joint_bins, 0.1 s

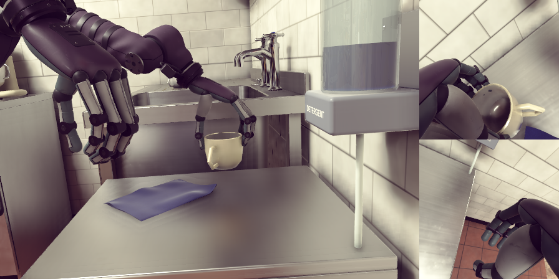R joints -46 17 -42 100 -22 44 36, 601 -243 192, -15 13 -98, 93 -31 -18, 32, tips 15 18 140, 21 66 141, 4 65 141, -13 66 136, -27 69 121. L joints -21 43 -8 79 -38 28 36, 774 93 110, 3 -3 -100, -100 6 -4, 75, tips 15 0 140, 21 -89 140, 4 -90 140, -13 -84 136, -28 -87 121. Torso joints 323. Camera 751 -675 281, -1 98 -21, 100 -1 -7

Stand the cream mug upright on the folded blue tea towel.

128 128 128 128 128 128 128 73 128 128 128 128 128 128 128 128 128 128 128 128 128 128 128 116 120 118 146 124 122 138 134 128 128 128 128 128 128 128 128 128 128 128 128 128 128 128 128
